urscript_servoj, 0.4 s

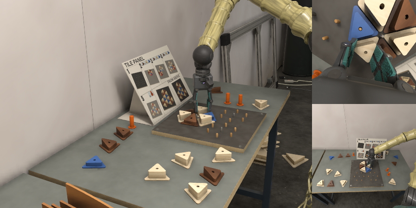R joints 161 63 -4 128 -82 -55 -30, 512 -463 56, 0 1 -100, 93 -37 -1, 45. Torso joints 662. Base. Camera 1254 822 625, -35 -87 -35, -92 38 -3
servoj([2.8021, 1.0970, -0.0721, 2.2269, -1.4378, -0.9599, -0.5184])
rq_move(152)
set_torso([0.662])
set_base([0.000, 0.000, 0.0000])

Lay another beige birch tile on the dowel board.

servoj([2.8028, 1.0976, -0.0759, 2.2288, -1.4411, -0.9575, -0.5171])
rq_move(117)
set_base([0.000, 0.000, -0.0002])
